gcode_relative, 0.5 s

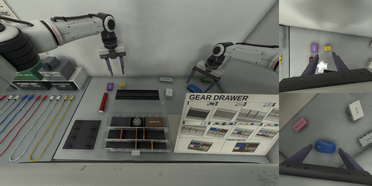R 577 -392 41, 0 0 -100, 76 65 0, 116. L 606 139 138, 0 0 -100, 26 -96 0, 58. Base. Head 0 52. Camera 145 0 519, 62 0 -79, 0 -100 0

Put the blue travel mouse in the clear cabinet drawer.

T1 G91 G1 X-1.5 Y-0.3 Z-21.6 A0.0 B0.0 C-0.2 S116.0
